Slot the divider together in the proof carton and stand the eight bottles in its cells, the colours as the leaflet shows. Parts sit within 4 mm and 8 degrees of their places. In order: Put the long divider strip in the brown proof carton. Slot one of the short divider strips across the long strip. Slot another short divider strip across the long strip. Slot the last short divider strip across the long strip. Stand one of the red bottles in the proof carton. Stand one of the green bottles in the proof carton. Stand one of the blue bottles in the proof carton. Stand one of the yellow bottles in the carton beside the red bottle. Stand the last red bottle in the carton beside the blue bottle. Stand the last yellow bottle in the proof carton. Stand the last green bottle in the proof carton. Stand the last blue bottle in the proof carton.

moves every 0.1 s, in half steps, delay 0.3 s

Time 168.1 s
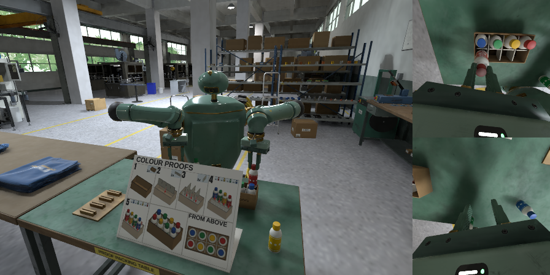C518 R463607489500600500400500493044e394550509 L550606466500600500414500552022e605550513

hold
L500502502
L498506500
L500508500
L500508500
L502508501
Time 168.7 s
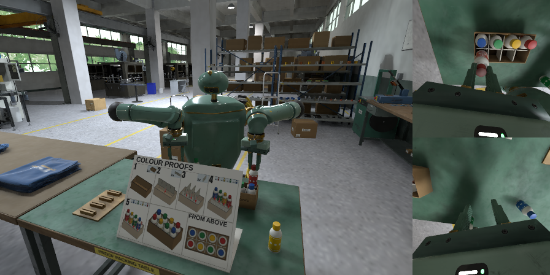C518 R463607489500600500400500493044e394550509 L550607466500600500414500552022e606551513

L502508501
L500508502
L500510502
L500512502
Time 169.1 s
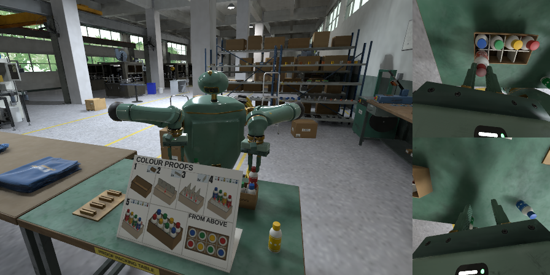C518 R463607489500600500400500493044e394550509 L550609466500600500414500552022e606552512

L500512502
L500510502
L500508502
L500508502
